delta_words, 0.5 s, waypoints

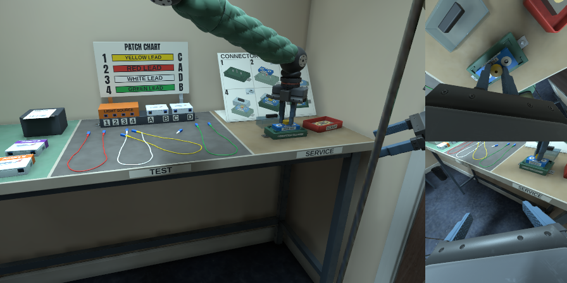R 408 244 630, -74 51 43, 46 -8 88, 110. L 264 286 948, 0 100 0, 81 0 -59, 25. Base. Camera 341, 0 36 93, 100 -1 0

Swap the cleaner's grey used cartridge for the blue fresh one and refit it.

R right 0 tipaway 0 L right 0 ccw 1 open 10 B500500500
